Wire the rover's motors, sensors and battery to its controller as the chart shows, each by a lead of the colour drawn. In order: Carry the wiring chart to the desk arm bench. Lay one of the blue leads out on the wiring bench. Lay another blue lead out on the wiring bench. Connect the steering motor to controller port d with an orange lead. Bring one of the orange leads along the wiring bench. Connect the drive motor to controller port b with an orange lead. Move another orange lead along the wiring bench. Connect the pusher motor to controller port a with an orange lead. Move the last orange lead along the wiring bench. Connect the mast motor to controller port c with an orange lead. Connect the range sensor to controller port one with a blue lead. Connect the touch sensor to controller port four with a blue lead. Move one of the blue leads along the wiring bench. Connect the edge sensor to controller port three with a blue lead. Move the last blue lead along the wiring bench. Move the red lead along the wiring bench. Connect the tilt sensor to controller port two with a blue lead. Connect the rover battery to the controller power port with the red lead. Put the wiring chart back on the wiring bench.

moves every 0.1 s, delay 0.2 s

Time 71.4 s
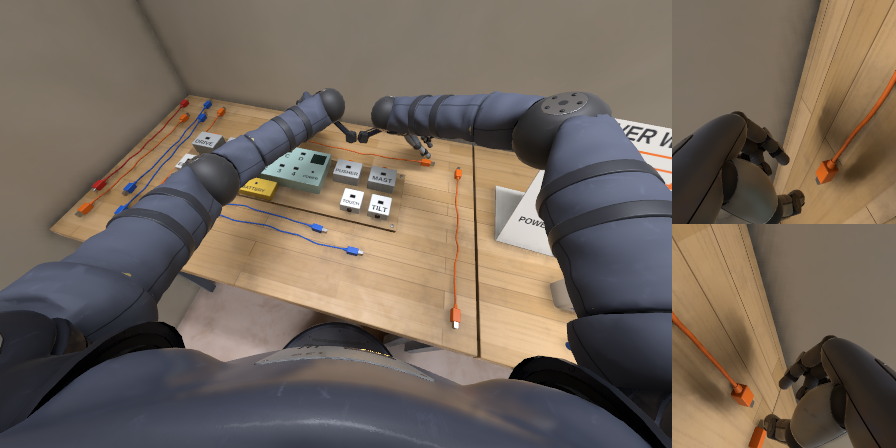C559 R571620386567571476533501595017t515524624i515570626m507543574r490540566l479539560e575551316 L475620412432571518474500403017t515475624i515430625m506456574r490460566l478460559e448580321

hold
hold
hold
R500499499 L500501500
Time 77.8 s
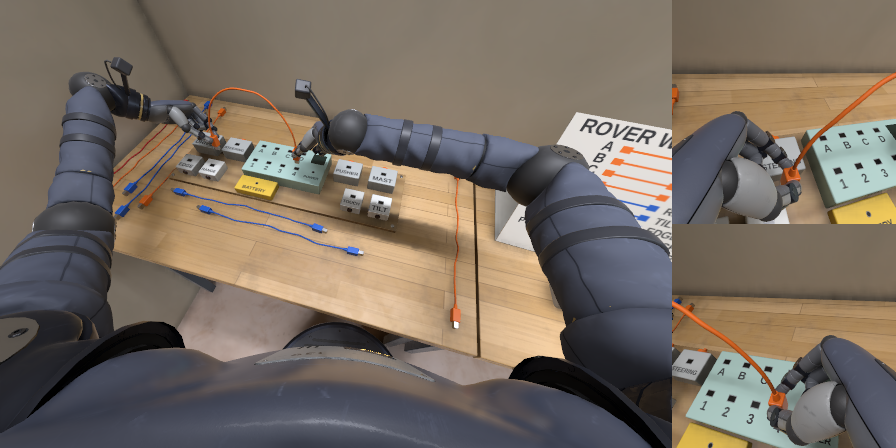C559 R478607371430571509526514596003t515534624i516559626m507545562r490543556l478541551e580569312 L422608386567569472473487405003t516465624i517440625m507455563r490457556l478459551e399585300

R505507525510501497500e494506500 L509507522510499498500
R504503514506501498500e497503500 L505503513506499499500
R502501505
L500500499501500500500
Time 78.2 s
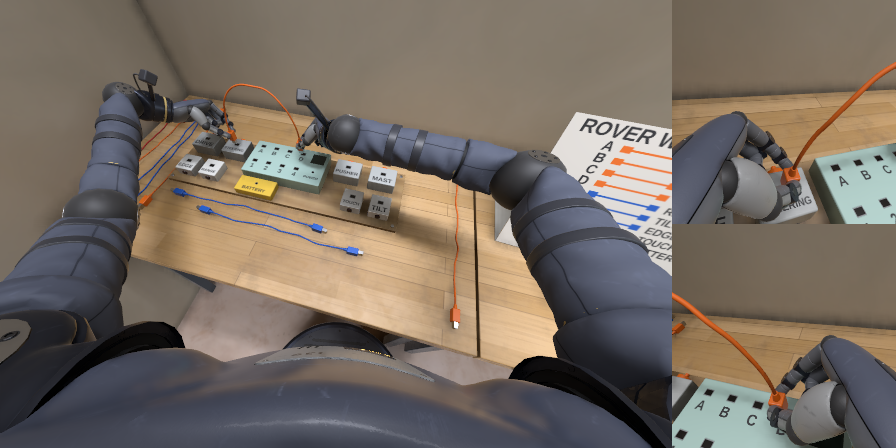C559 R480610382432572517527502596003t515534624i516559626m507545562r490543556l478541551e577571312 L426611395569570480473499404003t516465624i517440625m507455563r490457556l478459551e404585305

L499500499
hold
hold
R502502500501502500500 L500501499500498500500
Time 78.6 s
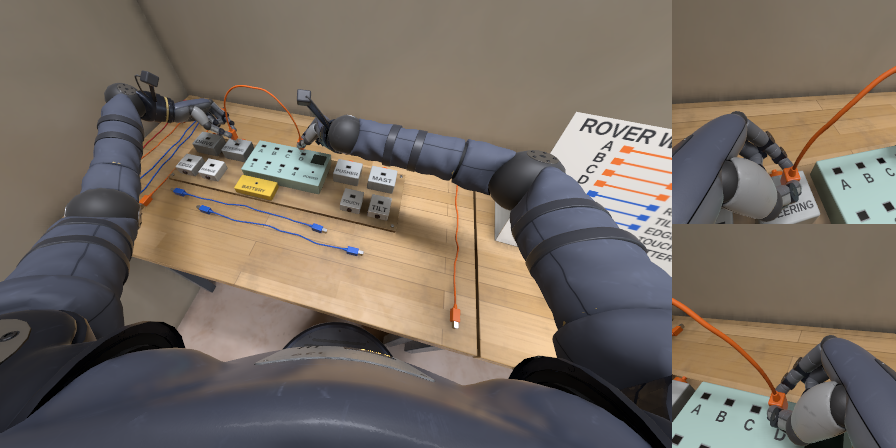C559 R480610383433572518527501596003t515534624i516559626m507545562r490543556l478541551e577571313 L426611395569570481473500404003t516465624i517440625m507455563r490457556l478459551e405585306

R502503500502504500500 L500501499501497501500
R501503500501503500500 L499502499
R500503499 L500502500500499500500
R501505500 L500505500
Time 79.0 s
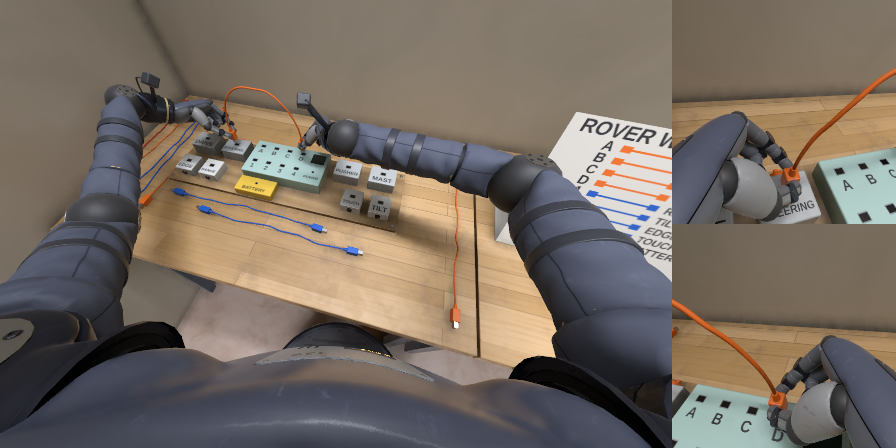C559 R480611383433571522530499595003t515534624i516559626m507545562r490543556l478541551e577573312 L426611395568571483476501403003t516465624i517440625m507455563r490457556l478459551e404586304

R500506500 L501506500
R500506500 L501506500
R500506500 L500505500
L500504500
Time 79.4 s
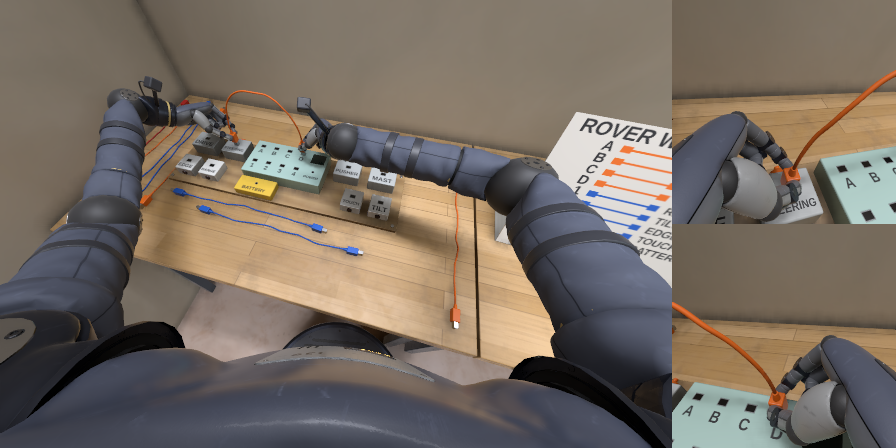C559 R480613383433571522530499595003t516534624i516559626m507545562r490543556l478541551e577574312 L426614395569571483476500403003t517466624i517440625m507455563r490457556l478459551e404587304

L500503500
hold
hold
hold
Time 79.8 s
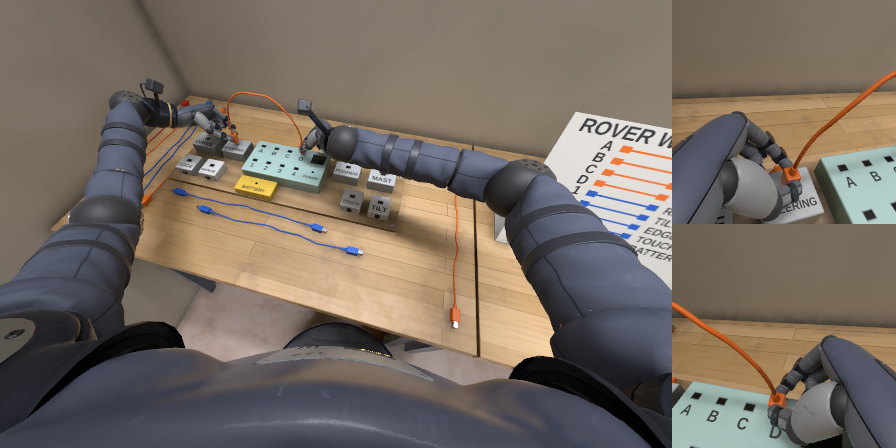C559 R481614383433571522530499595001t516536623i516558625m507545562r490543556l478541551e576575312 L426614395569571484476501403003t517465624i517440625m507455563r490457556l478459551e405587304

hold
Rt503515495
hold
R499503499t503520493i503480492 L500503500t502480493i502520492
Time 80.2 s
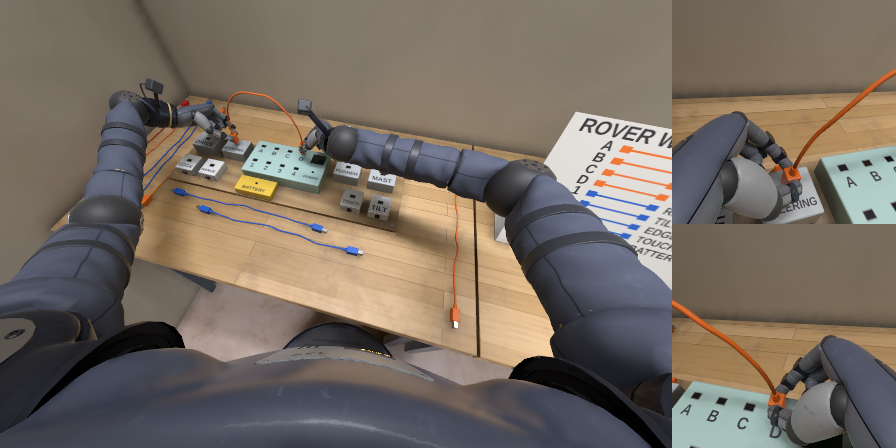C559 R481614383433571522530499595001t515535624i516558625m507545562r490543556l478541551e576575312 L426614395569571484476501403003t517465624i517440625m507455563r490457556l478459551e405587304

R499506499t505531485i506470484m500500501r500500501 L500507499t504470486i505530485m500501501r500500501
R499510499t505533484i507468483 L500510499t504468484i506532483
R499512499t505534483i507467482 L499513499t504468484
R499513499r500500499 L499514499m500499500r500500499
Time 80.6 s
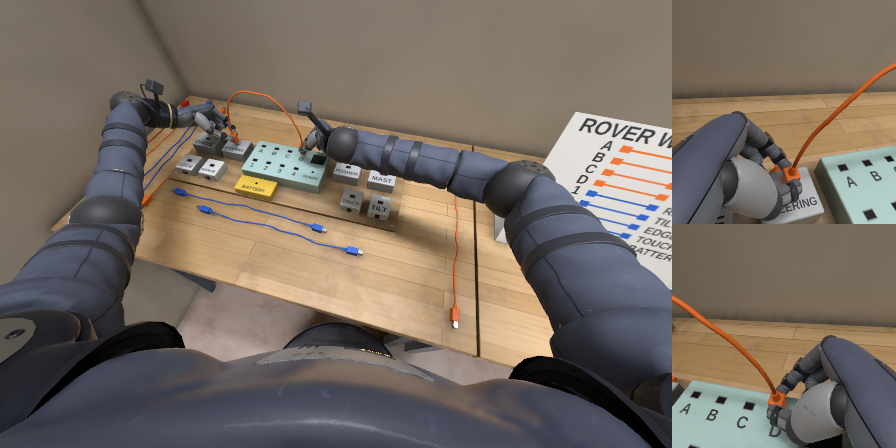C559 R481615383433571522530499595001t516535624i516558625m507545563r490543556l478541551e576575312 L426615396569571484476501403002t517464624i516440625m507455563r490457556l478459551e405588304

R498516499 L499517499t503469485
R498518500 L500518499
Re497502500 L500518499t501468484
R499514500t502534483i507466481m500500499
